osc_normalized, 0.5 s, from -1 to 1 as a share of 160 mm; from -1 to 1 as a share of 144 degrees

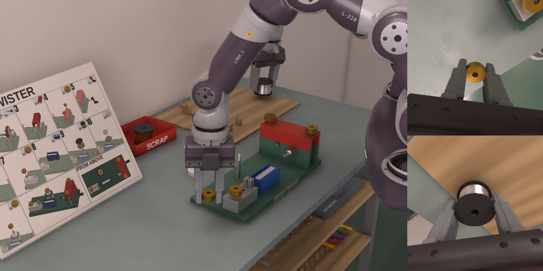R 462 -622 52, 10 -10 -99, 73 68 1, 55. L 448 170 108, 0 1 -100, -96 -28 0, 28. Base. Camera 194 1313 790, 21 -88 -43, -97 -23 2

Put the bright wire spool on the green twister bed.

[-0.029, 0.221, 0.353, 0.000, 0.002, 0.019, 0.05, 0.000, 0.000, 0.000, 0.000, 0.000, 0.000, 0.60, 0.000, 0.000, 0.000]
